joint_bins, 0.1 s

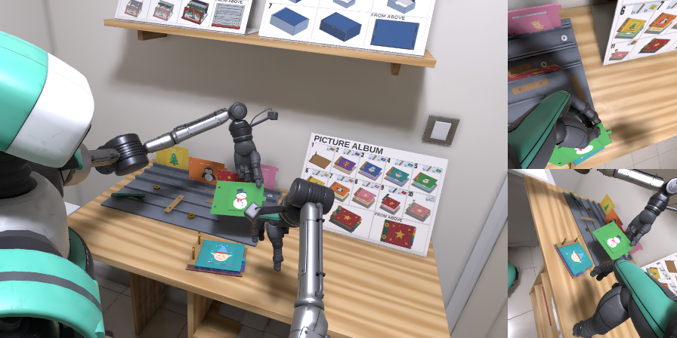R joints 75 27 -59 94 87 -79 -27, 481 19 168, -1 -2 -100, 6 100 -2, 86, tips 15 -4 124, 24 97 126, 6 97 125, -10 41 66, -21 39 60. L joints 67 43 -33 67 79 -100 80, 590 277 173, -15 -85 -51, -38 -42 82, 0, tips 15 -41 124, 23 -54 125, 6 -53 125, -11 -42 56, -22 -42 51. Torso joints 241. Base. Camera 147 -502 679, 42 78 -45, 89 -44 8

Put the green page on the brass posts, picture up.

128 128 128 128 128 128 128 227 128 128 128 128 128 128 128 128 128 128 128 128 128 128 128 115 125 133 127 139 129 133 0 128 128 128 128 128 128 128 128 128 128 128 128 128 128 128 128 128 128 128
